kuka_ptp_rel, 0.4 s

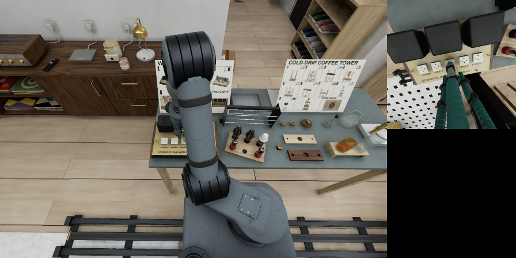R joints -63 48 27 127 -8 30 -24, 416 217 138, 0 0 -100, 53 -85 0, 34. Torso joints 770. Base. Camera 9 169 830, 53 0 -85, 1 -100 0

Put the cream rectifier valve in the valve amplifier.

PTP_REL {A1 -0.06, A2 0.07, A3 0.63, A4 0.07, A5 0.21, A6 -0.81, A7 0.20}
GRIP(28.5)
